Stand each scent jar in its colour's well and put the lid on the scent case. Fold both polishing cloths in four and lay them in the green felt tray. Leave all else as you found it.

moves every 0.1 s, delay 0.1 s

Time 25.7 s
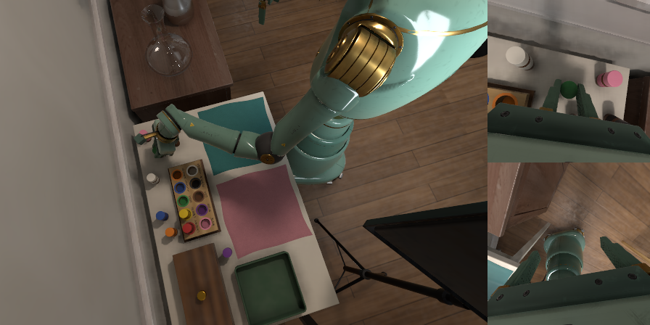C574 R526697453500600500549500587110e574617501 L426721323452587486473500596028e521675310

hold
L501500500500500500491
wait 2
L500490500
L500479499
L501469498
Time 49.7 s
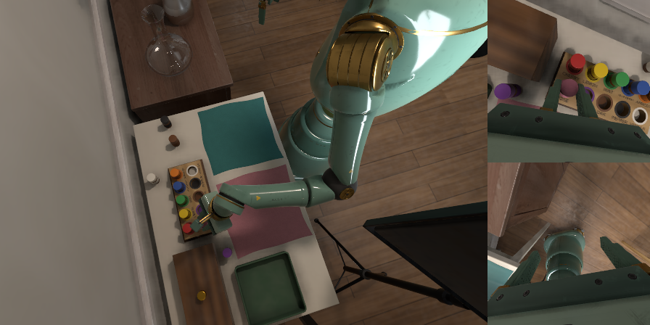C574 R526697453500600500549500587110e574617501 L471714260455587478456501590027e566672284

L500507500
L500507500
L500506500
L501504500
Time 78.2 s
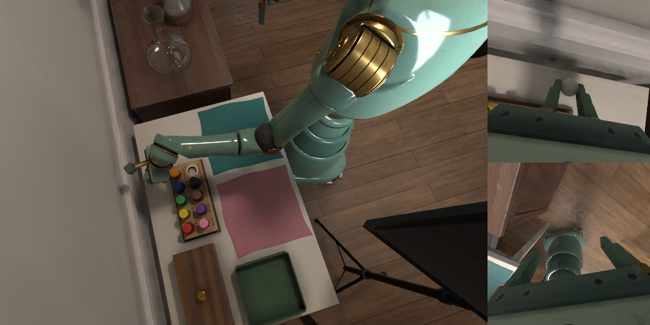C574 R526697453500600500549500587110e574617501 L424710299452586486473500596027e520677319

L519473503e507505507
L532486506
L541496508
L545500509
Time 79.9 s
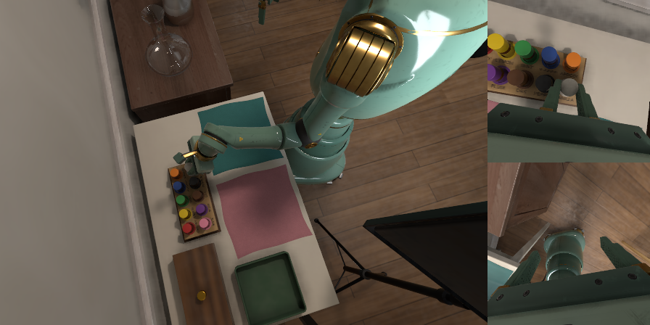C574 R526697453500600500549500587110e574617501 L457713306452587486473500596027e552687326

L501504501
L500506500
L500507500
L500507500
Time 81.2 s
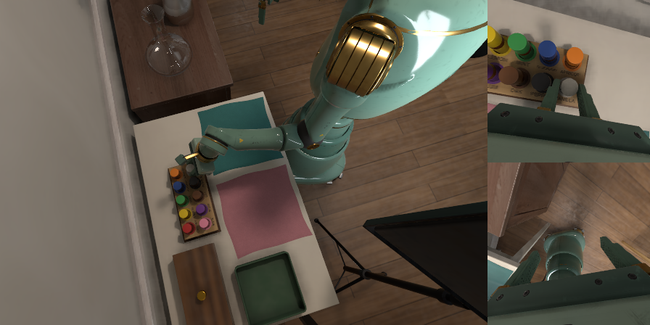C574 R526697453500600500549500587110e574617501 L458718306452587486473500596042e553687325

hold
hold
hold
hold
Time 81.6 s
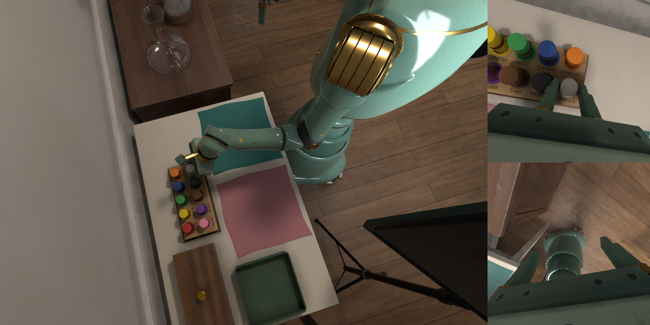C574 R526697453500600500549500587110e574617501 L457718306452587486473500596035e553687325

hold
L501489500
L501477499
L501470494500500500504
L502470486e489498496
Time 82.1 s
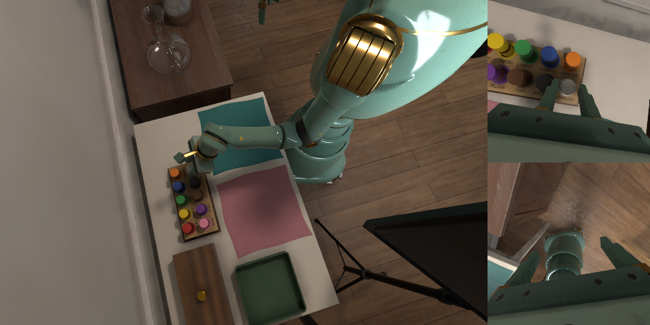C574 R526697453500600500549500587110e574617501 L458710305452587486473500596037e550687327

L504480472e493498485
L506492459e498498477
L507497453e500497474
L507498452
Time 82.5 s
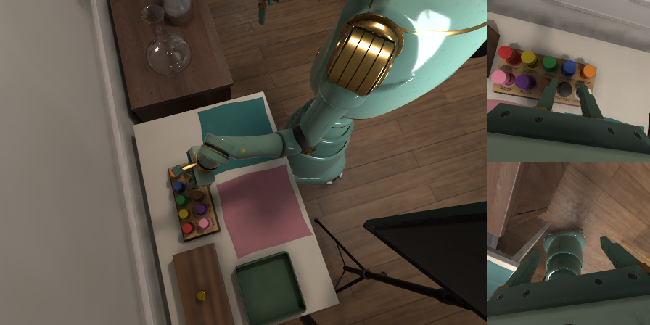C574 R526697453500600500549500587110e574617501 L460704289452587486473500596039e549686318

L507498453
L507498453500500500504
L508497453
L507497453
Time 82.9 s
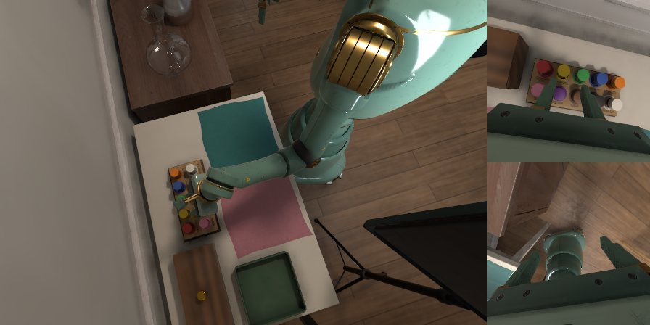C574 R526697453500600500549500587110e574617501 L463703269452587487473500596043e549683306

L507498453
L507497453499500500503
L508497453
L507497454
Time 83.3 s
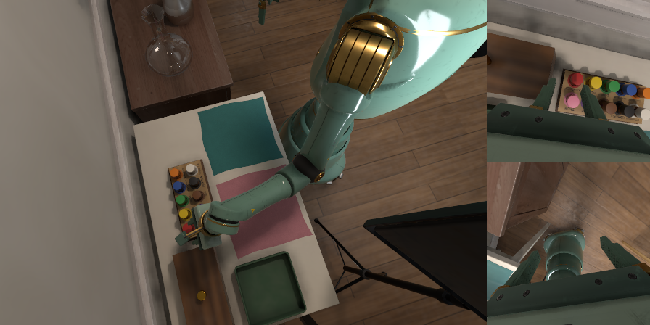C574 R526697453500600500549500587110e574617501 L466703248452587487473500596046e548678294

L507498454
L507498453500500500503
L508498453e492484478
L507498455
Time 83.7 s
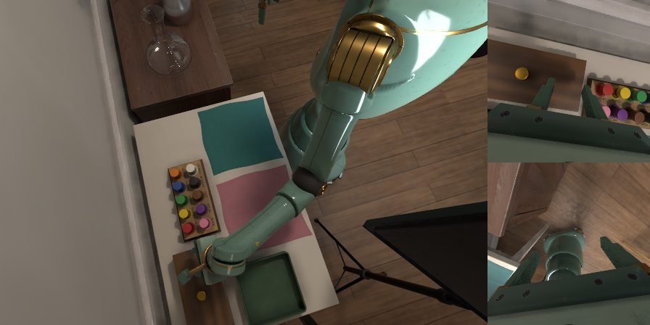C574 R526697453500600500549500587110e574617501 L469702227452587487474500596049e545671283

L506502460
L505506465
L504508473
L503506480
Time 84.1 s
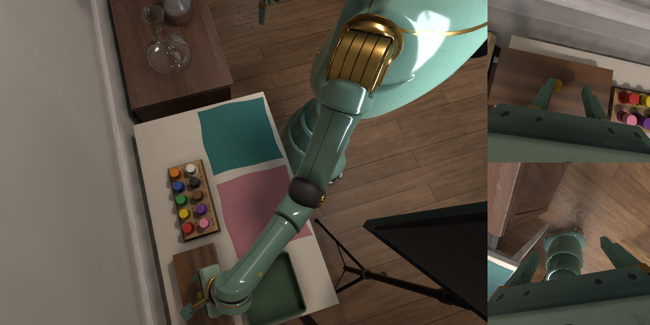C574 R526697453500600500549500587110e574617501 L471704212452587487473499596049e542663275

L502503490
L501501497
hold
hold
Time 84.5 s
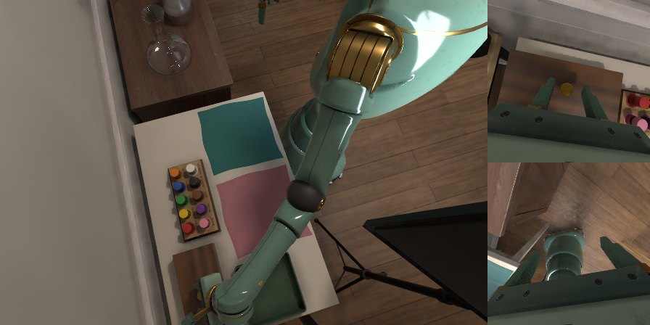C574 R526697453500600500549500587110e574617501 L471705209452587487473500596049e541662274

L501500500
hold
hold
L501500500
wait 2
L500500500
hold
L500503500500500501497
L500509500500500501507
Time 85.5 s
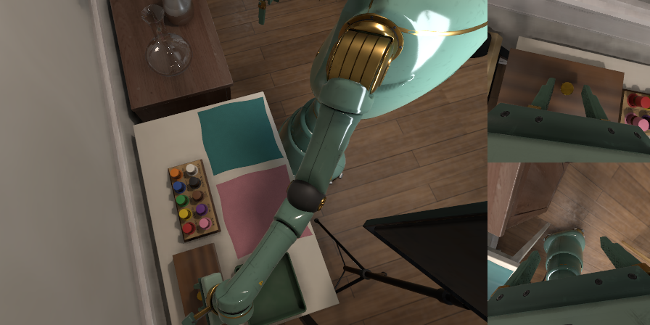C574 R526697453500600500549500587110e574617501 L471705209452587487473500596049e541662274

L501514500500500500507
L501515500
L500511500
L500505500
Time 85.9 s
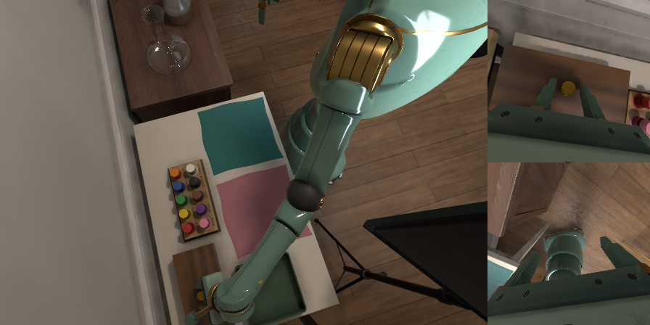C574 R526697453500600500549500587110e574617501 L472711209452587487473500596044e541662275

hold
hold
L500499500500500500460
L500499500500500500460
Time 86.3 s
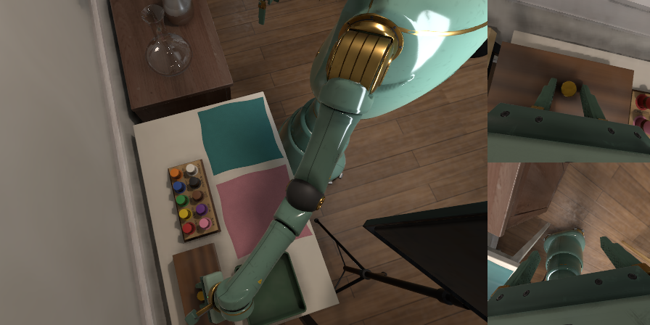C574 R526697453500600500549500587110e574617501 L472712209452587487473500596040e541662275

L500499500500500500460
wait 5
L500499500
hold
hold
L500491500
L500483500
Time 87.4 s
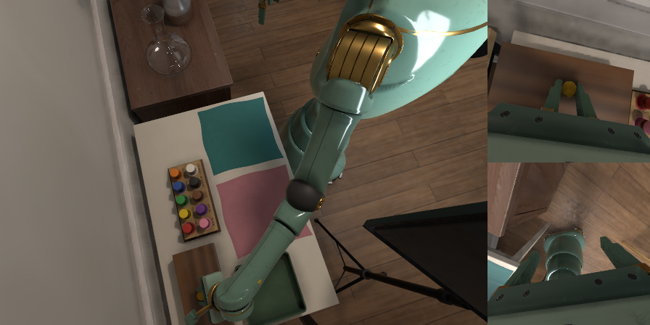C574 R526697453500600500549500587110e574617501 L471711209452587487473500596025e541662275

L500475500
L501469500
L501467500
L500468502
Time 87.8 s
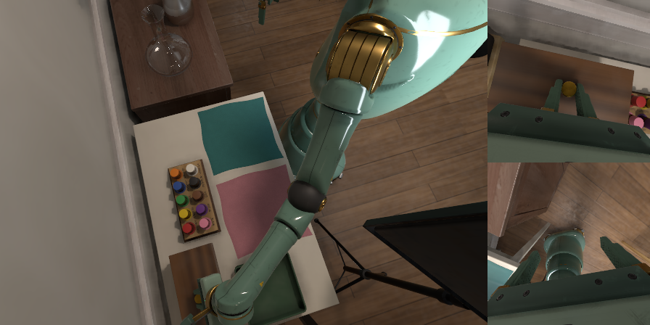C574 R526697453500600500549500587110e574617501 L471699209452587487473500596025e542661273

L498475508
L497483516
L496492524e502513512
L496497529
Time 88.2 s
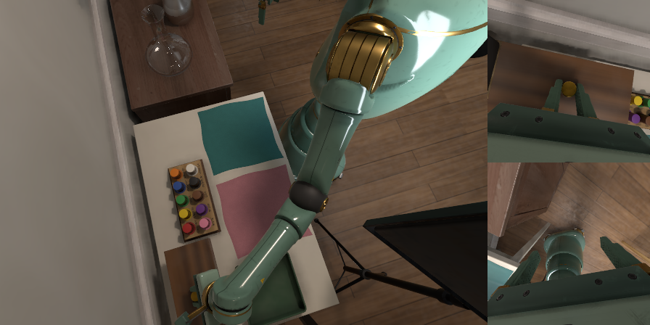C574 R526697453500600500549500587110e574617501 L470691216452587486473500596025e543663275

L495499531
L494500532
L494500532
L495500532
